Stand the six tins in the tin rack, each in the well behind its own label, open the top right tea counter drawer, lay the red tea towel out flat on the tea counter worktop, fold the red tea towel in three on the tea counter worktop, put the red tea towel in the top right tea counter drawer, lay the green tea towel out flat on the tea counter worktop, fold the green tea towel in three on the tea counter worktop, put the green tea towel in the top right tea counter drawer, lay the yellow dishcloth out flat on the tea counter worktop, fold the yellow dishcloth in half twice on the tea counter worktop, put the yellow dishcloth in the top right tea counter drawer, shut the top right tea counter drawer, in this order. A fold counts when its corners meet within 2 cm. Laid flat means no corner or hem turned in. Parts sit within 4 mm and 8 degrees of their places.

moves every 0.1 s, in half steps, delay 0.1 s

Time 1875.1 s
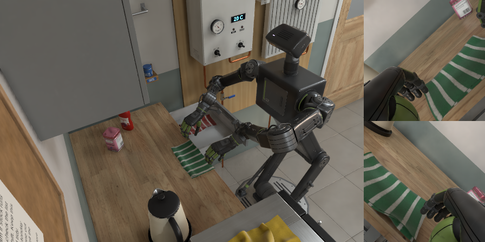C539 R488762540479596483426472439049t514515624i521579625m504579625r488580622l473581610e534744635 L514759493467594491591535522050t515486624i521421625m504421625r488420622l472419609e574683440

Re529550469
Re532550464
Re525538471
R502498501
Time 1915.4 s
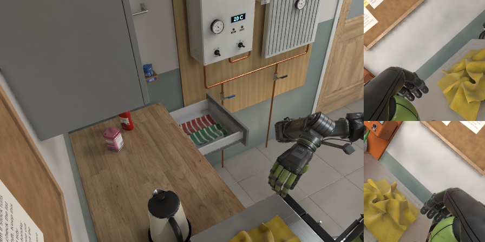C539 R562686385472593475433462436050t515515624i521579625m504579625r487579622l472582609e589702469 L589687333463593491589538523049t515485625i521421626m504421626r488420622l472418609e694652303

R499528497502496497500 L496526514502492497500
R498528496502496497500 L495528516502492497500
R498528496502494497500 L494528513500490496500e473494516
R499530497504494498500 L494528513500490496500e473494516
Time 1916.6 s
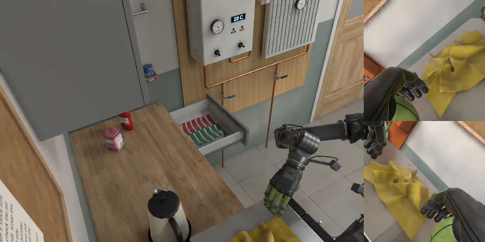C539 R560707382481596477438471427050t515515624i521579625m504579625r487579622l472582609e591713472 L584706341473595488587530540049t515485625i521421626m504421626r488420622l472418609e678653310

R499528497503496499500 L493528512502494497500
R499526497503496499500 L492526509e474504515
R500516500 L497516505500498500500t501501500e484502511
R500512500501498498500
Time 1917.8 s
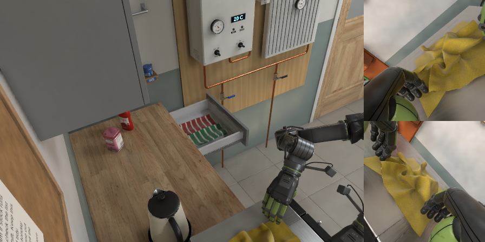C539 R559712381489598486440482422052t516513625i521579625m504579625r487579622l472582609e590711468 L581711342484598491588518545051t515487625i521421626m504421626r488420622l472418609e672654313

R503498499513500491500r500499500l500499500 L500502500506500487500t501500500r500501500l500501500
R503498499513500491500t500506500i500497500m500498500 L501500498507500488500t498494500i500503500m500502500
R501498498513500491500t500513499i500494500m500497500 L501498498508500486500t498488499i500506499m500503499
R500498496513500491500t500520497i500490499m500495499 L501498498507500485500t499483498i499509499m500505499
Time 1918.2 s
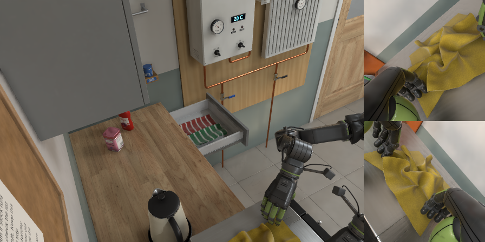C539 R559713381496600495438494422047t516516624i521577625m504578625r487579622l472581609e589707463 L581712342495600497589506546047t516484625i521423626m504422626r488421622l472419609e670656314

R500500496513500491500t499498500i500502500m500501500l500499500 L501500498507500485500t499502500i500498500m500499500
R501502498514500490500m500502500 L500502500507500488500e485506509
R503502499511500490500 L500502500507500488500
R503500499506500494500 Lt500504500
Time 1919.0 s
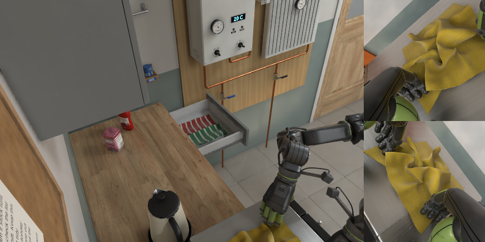C539 R559713380505600506439508422046t514516624i521578625m504577625r487579622l473580609e589703458 L580712342508600504589492546046t515484624i521423625m504423625r488421622l472419609e668657316

Rm500501501 Li500498501
R503502502 L506504499501502498500
R507502504 L512504496501504498500m500499501
R509502508 L516506493501506498500
R511502509503502499500 L519506493499506497500
R512502507 L519506493499504497500
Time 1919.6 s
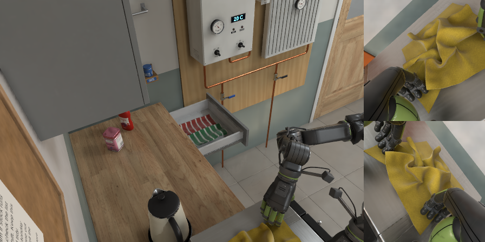C539 R560713382505600506438508422047t514516624i521578625m504578625r487579622l473580609e589704459 L582711341508600504590492543047t515484624i521421626m504422625r488421622l472419609e670657313

R512502507 L519506493501504498500
R512502507 L519506493501506498500
R511502509 L519506493501506498500i500501499
R511502509500502500500 L518506494499506497500
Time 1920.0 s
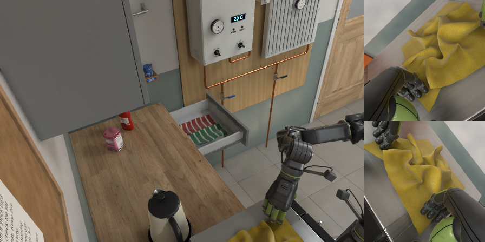C539 R562713383505600507438509422047t515516624i521578625m504578625r487579622l473580609e589704460 L585711340508600503592492539048t515484624i521421626m504422626r488421622l472419609e673657311

R511502509 L518506494499506497500
R512502507 L519504496501504498500
R512500507 L519504496501504498500
R512500507m500501500 L517504496501506498500
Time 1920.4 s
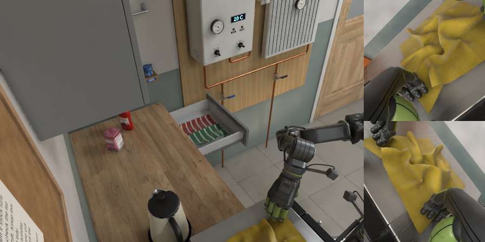C539 R564713384505600507437508423047t515516624i521578625m504578626r487579622l473580609e589705462 L588712339508600503593492536047t515484624i521422625m504423625r488421622l472419609e676658308

R511502509 L517504496501506498500
R511502509501502498500 L518504497501506498500
R511500509 L518504497m500499501
R510500506 L518504497501504498500
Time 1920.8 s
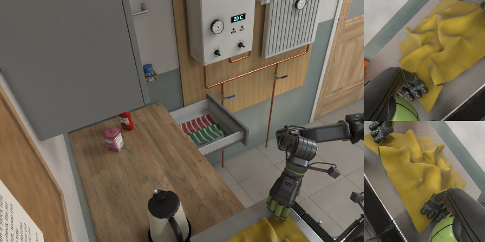C539 R566713386505600507437509423047t515516624i521578625m504578625r487579622l473580609e589705463 L591712338508600503595492531047t515484624i521422625m504423625r488421622l472419609e678658306

R510500506 L517504496501506498500
R512500507 L515504498501506498500e510498495
R511502509m501500500 L517504499501506498500
R511502509500502500500 L519504500499506497500
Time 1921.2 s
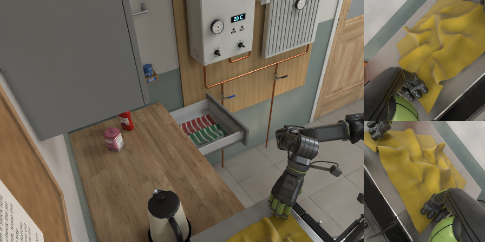C539 R568713387505600507437509423047t515516624i521578625m504578625r487579622l473580609e589706464 L594712337508600503596491528047t515484624i521422625m504422625r488421622l472419609e681658305

R512500507 L517504499499506497500m500499501
R512500507m500500501 L517504499500506500500
R509500508e500496512 L515504498500506500500
R508500505i500499500e500496504 L514504500
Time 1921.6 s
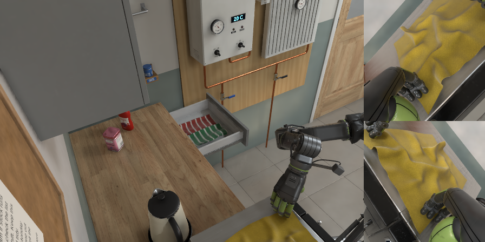C539 R570713389505600507436509424047t515516624i521578625m505578625r487579622l473580609e589706466 L597712337508600502597492523047t515484624i521422625m504422625r488421622l472419609e684658303

Rm499500500e500500500 L510504499
L506504499501500498500
hold
R502500501
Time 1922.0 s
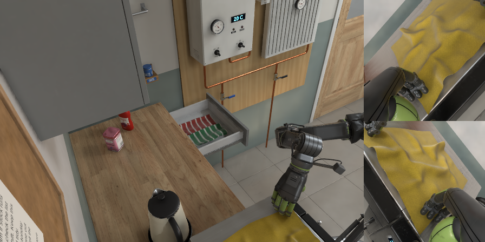C539 R571713389505600507436509424046t515516624i521577625m504577625r487579622l473580609e589706466 L598711337508600501597492522047t515484624i521422625m504422625r488421622l472419609e684659302

Rm500500501
Ri500501500
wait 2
R503502502m500501500 L506504499
L508504498501502498500m499498500
R504500505 L509504496501504498500
R504500505m500501501 L509504496
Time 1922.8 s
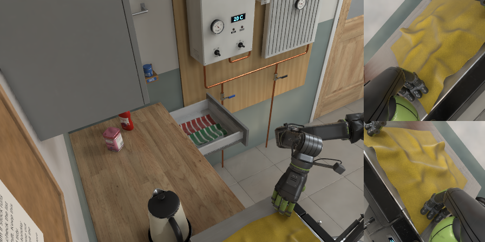C539 R571713390505600507436509424047t515516624i521578625m504577625r487579622l473580609e589706467 L598712337508600502597491521047t515484624i521422625m504422625r488421622l472419609e685659302

R504500505500498500500 L509504496501502498500
R504500505 L508504498501504498500i500500501m500499501
R504500505501498498500 L508504498
L509504496499502497500
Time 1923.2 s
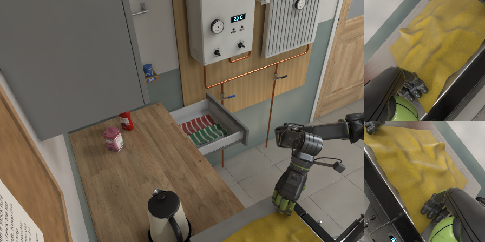C539 R571713390505600507437509423047t515516624i521578625m504578626r487579622l473580609e589706468 L599711336508600502598491518048t515484624i521422625m504421625r488421622l472419609e686660301

R503494502 L508504498499502497500i500501500m500500501
R503490502500504500500
R503490499500508500500 L504498500
R504492498500512500500m500499499 L504494500501498498500m500500501
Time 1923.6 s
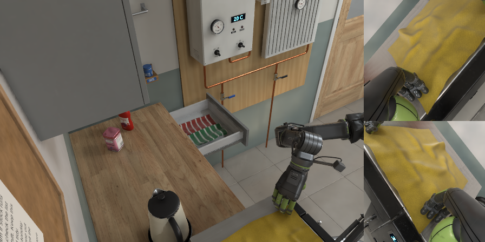C539 R571712391506600507435509424047t515516624i521578625m504578626r487579622l473580609e589705467 L600711335509600502598491517047t515484624i521422626m504422625r488421622l472419609e687660301

R507496497500514500500 L503494502500494500500
R507496497499512502500e499486502 L502494504500490500500m500501500
R507496497500512500500 L501496506500488500500m500501499
R507496497500514500500e498482499 L499496509500488500500
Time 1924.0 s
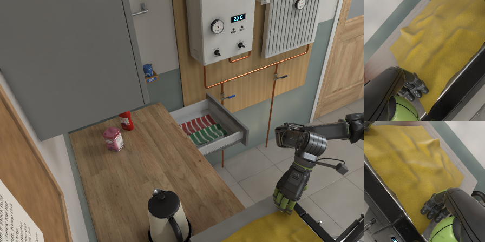C539 R572711390506600506429509430047t515516624i521578625m504577625r487579622l473580609e589703467 L600711336509600502597490522047t515484624i521423626m504422626r488421622l472419609e686658301

R508498495500514500500 L499498509500488500500
R507496497500514500500e499484502 L499496506500488500500
R507498497500514500500 L500498504500488500500
R506500499500512500500e500484504 L501500506499488502500
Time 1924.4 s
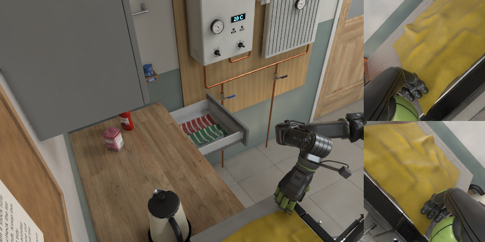C539 R573711389507600506422509439047t515516624i521578625m504577625r487579622l473580609e589699466 L599710337509600503595490531047t515484624i521423626m504422625r488421622l472419609e685657303

R504506500500508500500 L502506504499492502500
R502510501 L502510501500496500500
R502510501500502500500 L502508501
Li500499500
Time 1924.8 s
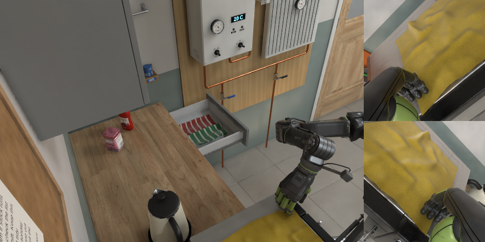C539 R574713389507600505419509443046t515516624i521578625m504577625r487579622l473580609e589699467 L599712337508600504593491536046t515484624i521423625m504423625r488421622l472419609e684656304

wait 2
Ri500500501
Rm500501501
Lm501499500
hold
L503504502i500498500
R507502504500500500500 L508504503500500500500m500499501
R510502506499500502500i500500499 L511504505499500502500
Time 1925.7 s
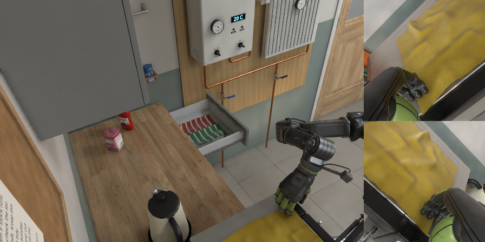C539 R574713389507600505418509443047t515516624i521578626m504578626r487579622l473580609e589699467 L599712338508600504593491536047t515484624i521422625m505422625r488421622l472419609e684656303

R514502508498500503500m500500499 L513504506499502502500
R514502508 L515504507499502502500
R514500508499500502500 L515504507499500502500i500501500
R512500507498500503500t500499500m500501500 L515506507498500503500
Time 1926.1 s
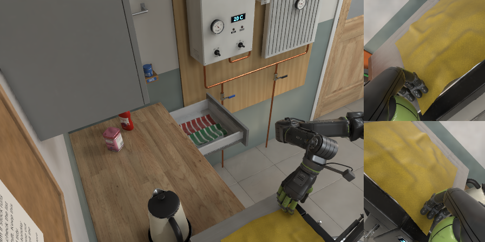C539 R576713390505600504418506443047t515516624i521578625m504578625r487579622l473580609e589700469 L601712338505600502593494535048t515484624i521421625m504422625r488421622l472419609e686656303

R513500506494500506500 L515506507497500505500
R515500507493502507500i500501501m500501501l500501500 L516506505496500507500m499499500
R514502508494502510500 L516508505496500510500
R512502507494502510500 L513508506495500511500t500501500
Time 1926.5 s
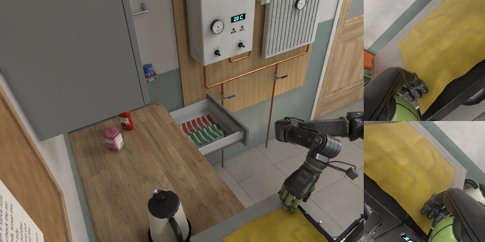C539 R578714391500600500418500443048t514516624i521579626m504579625r487579622l473581609e589701472 L603712339500600499593501536048t515484624i521422625m504421625r488421622l472419609e689656302

R510504504494502510500 L513508506495500511500m500499501e512500500
R510504504493500512500 L511508505495500511500m500500501
R508504505493500512500 L512508503496500510500
R508504505492502509500t501499500i500500499m501500500r500501500 L511508505496500510500i500499500r500499500l500499500
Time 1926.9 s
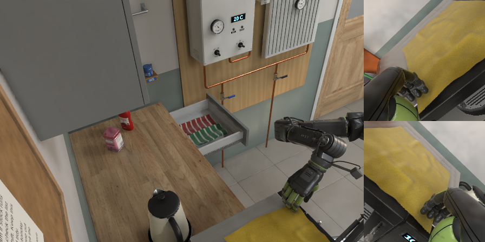C539 R580714392491599494418489444049t514516624i521579626m504579626r487579622l473581609e590704475 L605713340490599495593511536049t515485624i521422625m504419625r488421622l472419609e691656301

R510506504492502509500 L511510505495500511500i500499500
R511506505494500510500 L511510505495500511500
R510506506494502510500m500499500 L513510506496500510500m501503500
R508506505494502510500e503506518 L513510506496500510500t500501500
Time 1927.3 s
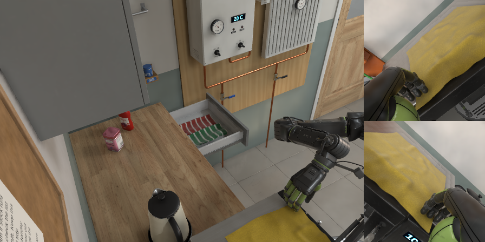C539 R581715393483598489418480446050t515515624i521579625m505580625r487579622l473581609e590706478 L606714341480598492591521535050t515485624i521421625m503418626r488420622l472418609e693657300

R510506504494502510500 L511510505496500510500
R510506504493500512500 L511510505496500510500m500504500
R508506505493500512500m499499500 L510512504495500511500
R508506505494500510500 L510510504495500511500m500504500
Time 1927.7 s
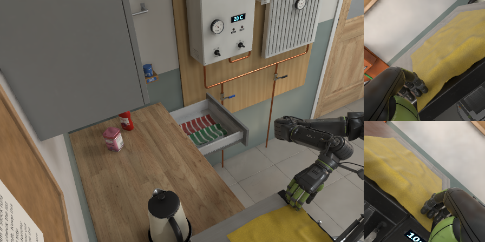C539 R582716393474595483420469448050t515515624i521579625m504580625r487579622l473581609e591707481 L608715341472595488589530534050t515486624i521421625m504420625r488420622l472418609e693658299

R508506505492500509500 L511510505496500510500
R508504505492500509500 L511510505496500510500e498504496
R510504504494500510500 L510508504495500511500e495508497
R510504504493500512500 L511508505495500511500e495508497
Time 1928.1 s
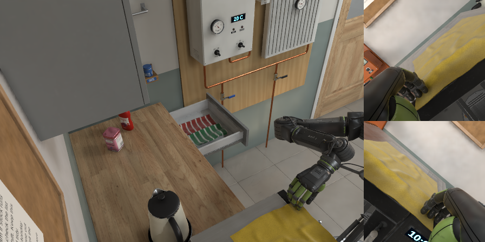C539 R583717394467592478423461450050t515515624i521579625m504580625r487579622l473581609e592710484 L609716342463592485586540533050t515486624i521421625m504420626r488420622l472418609e692660298

R510504504493500512500 L511508505495500511500e493510496
R508504505494500510500 L510508504495500511500e493510496
R508504505494500510500m501499500 L510508504496500510500
R510504504494500510500 L510506504496500510500
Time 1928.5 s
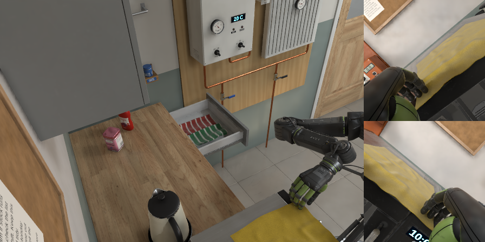C539 R585718395460588474427452452050t515515624i521579625m504580625r487579622l473581609e593712486 L610717342455587482581549531050t515486624i521421625m504420626r488420622l472418609e691661298

R506502501496500507500 L507506504499500506500m500504499
Rm500498500
R502498501
hold
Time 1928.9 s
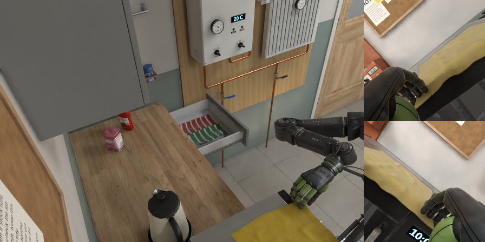C539 R585719395456585471429447454050t515515624i521579625m504579625r487579622l473581609e594713487 L611717343451585481579553531050t515486624i521421625m504420625r488420622l472418609e690662298

hold
Lm500504500
R500498500 L500502500 B499500500
R497498498 L497502498 B497500500
R493498496 L495502497 B495500500
R492500495 L493502496 B494500500
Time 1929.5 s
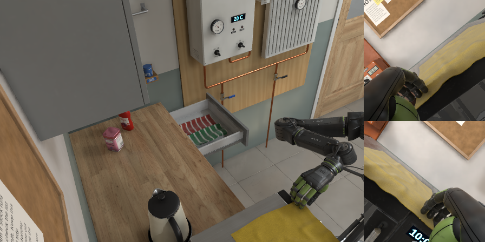C539 R585719395456585471429448454049t515515624i521579625m504579625r487579622l473581609e595713487 L610717343451585481579553531050t515486624i521421625m504421625r488420622l472418609e691662298

R487500494 L488502493 B492500500
R484498492 L485504490 B490500500
R480498490 L482504491 B488500500
R479498489 L479504489e493504500 B487500500
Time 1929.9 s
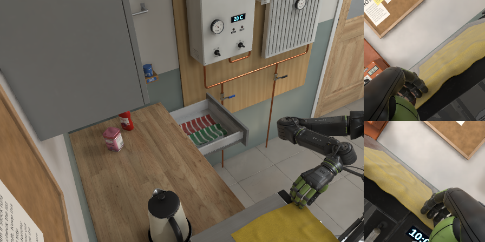C539 R585719395456585472429448454049t515515624i521579625m504579625r487579622l473581609e598714489 L611717343451585481579553531050t515486624i521421625m504421625r488420622l472418609e694663300

R477498488 L477504488e494500501 B486500500
R475500487 L475504487e493504500 B485500500
R475500487 L473504486e493504500 B484500500
R473498486 L473504486e493504500 B484500500
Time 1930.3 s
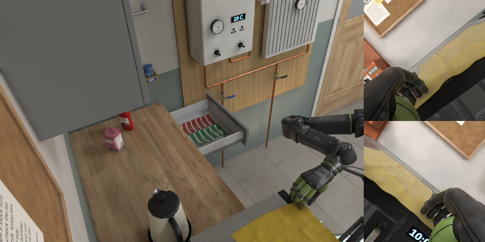C539 R585719395456585472429448454049t515515624i521579625m504579625r487579622l473581609e604714491 L610717343451585481579553531050t515486624i521421625m504421625r488420622l472418609e699664303

R473498486m499499500 L473504486e491508499 B484500500
R473498486 L473504486m500504499e490506501 B484500500
R474498489 L473504486e490504501 B484500500
R474498489 L475504487e490506501 B485500500
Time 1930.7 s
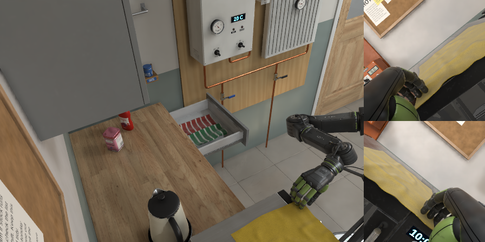C539 R585719395456585472429448453049t515515624i521579625m503579625r487579622l473581609e610713492 L610717343451585481579553531050t515486624i521421625m504421625r488420622l472418609e703664306

R477498488 L478502486e492504502 B486500500
R480498487m501500500 L480502487500502500500e493502503 B487500500
R482498491 L483504489 B488500500
R484498492 L485502490 B490500500
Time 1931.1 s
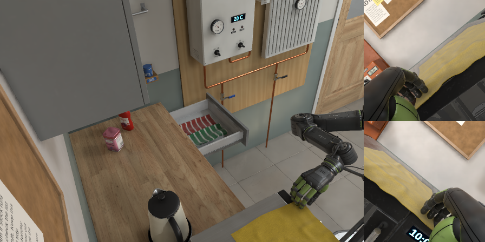C539 R585719395456585472429448453049t515515624i521579625m504579625r487579622l473581609e614713493 L611717343450585481579553530050t515486624i521421625m504421625r488420622l472418609e707665309

R487498494 L488502493 B491500500
R490498494 L489502495m500503500 B493500500
R493498496 L493504496 B495500500
hold
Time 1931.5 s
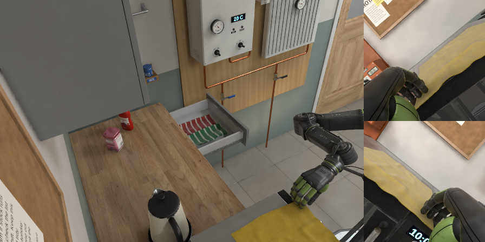C539 R585719395456585471429448454049t515515624i521579625m504579625r487579622l473581609e617713493 L611717343450585481579553530050t515486624i521421625m504421625r488420622l472418609e709665311

hold
Lm500503500
hold
hold
